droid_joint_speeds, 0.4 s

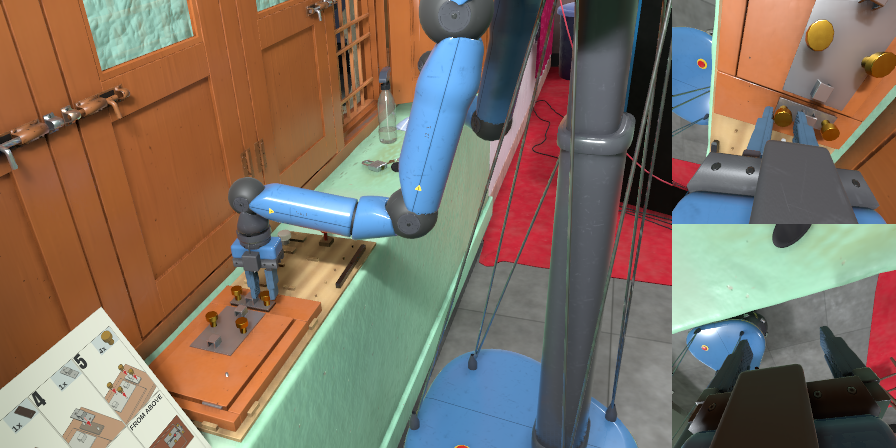R joints 42 9 103 0 -112 -41, 379 -481 133, 0 0 -100, 0 -100 0, 94. L joints 16 7 95 0 -102 89, 463 323 75, 0 0 -100, 97 25 0, 30. Torso joints 662. Base. Camera -230 1166 791, 45 -76 -47, -88 -47 -9

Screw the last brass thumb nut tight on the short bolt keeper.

[0.00, 0.00, 0.00, 0.00, 0.00, 0.00, 0.00, 0.00, 0.00, -0.01, 0.00, 0.00, 0.57, 1.00, 0.000, 0.000, 0.000, 0.000]
